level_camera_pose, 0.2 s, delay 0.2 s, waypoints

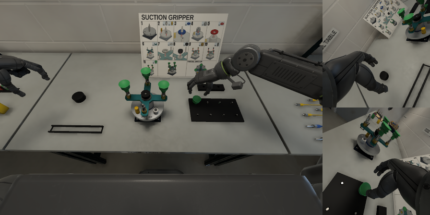R 160 395 333, 0 100 0, -96 0 26, 50, tips 13 8 105, 20 70 105, 5 70 105, -9 34 56, -18 33 50. L -398 272 259, 0 100 0, -42 0 -91, 64, tips 12 -1 105, 20 -78 105, 5 -78 105, -9 -34 56, -18 -33 50. Base. Head 0 57. Camera 493, 0 84 54, 100 0 0
R540599333500600500404500526050t500500500i500500500m500500500r500500500l500500500 L400568315500600500458500409064t500500500i500500500m500500500r500500500l500500500 B500500500 E500500

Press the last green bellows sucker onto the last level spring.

R543605334501600500403501525050 L400568315500600500458500409065 E498499
